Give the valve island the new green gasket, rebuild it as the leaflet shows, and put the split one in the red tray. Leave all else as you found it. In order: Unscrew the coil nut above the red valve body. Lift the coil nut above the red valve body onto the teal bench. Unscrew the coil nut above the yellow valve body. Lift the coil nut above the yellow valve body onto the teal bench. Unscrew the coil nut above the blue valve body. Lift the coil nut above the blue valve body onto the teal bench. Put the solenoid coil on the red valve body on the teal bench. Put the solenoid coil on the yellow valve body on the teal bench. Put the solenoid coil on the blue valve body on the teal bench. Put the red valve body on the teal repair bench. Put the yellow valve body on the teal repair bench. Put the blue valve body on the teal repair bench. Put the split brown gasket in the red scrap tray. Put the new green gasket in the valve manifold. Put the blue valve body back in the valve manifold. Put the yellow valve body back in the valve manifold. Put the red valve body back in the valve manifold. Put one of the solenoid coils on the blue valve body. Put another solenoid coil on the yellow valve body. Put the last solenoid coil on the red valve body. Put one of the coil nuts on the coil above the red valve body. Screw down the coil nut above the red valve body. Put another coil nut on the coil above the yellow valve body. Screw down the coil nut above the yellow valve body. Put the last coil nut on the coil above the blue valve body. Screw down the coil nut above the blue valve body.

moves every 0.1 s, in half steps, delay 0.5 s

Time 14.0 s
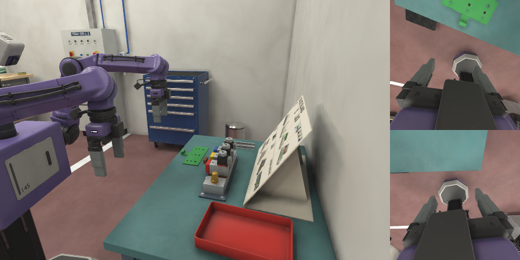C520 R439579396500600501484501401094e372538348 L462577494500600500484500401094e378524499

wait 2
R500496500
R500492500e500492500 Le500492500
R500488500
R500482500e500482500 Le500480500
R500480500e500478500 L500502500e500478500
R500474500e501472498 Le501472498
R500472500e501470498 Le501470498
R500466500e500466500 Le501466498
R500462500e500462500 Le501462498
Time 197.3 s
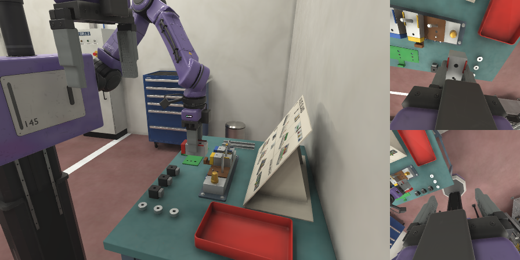C520 R464514345501600501452501412094e384473322 L496578415500600500468500405038e462471472

L488584493
L496576500
L500570500
L500562500
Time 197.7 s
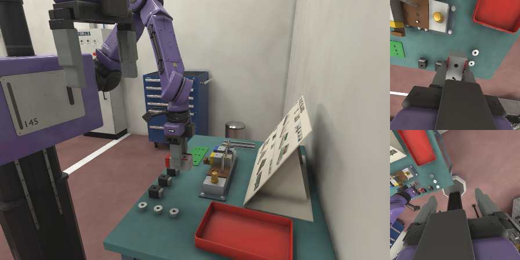C520 R464515345501600501452501412094e384473322 L485587408500600500468500405038e461470462

L500554500
L500544500e515528477
L499536502
L501528503
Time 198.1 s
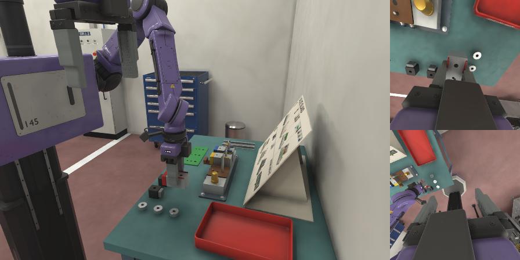C520 R464515345501600501452501412094e384473322 L483601407500600500468500405038e465476452

L501522503
hold
hold
hold
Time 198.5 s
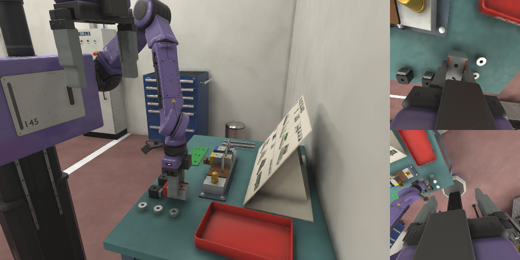C520 R464515345501600501452501412094e384473322 L483610407500600500468500405038e468482446

hold
L500500500500500500514
L500500500500500500510
hold
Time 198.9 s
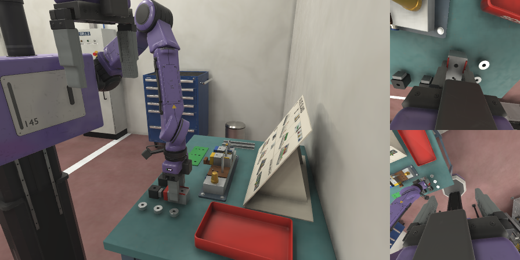C520 R464515345501600501452501412094e384473322 L483614407500600500468500405038e469485444

hold
hold
hold
L500488500
L500476500
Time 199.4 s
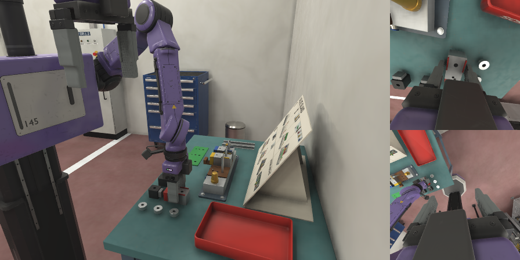C520 R464514345501600501452501412094e384473322 L483614407500600500468500405048e469485444

L497458501
L497444501
L501426503
L505414507
L519408520e480456576
L532412536
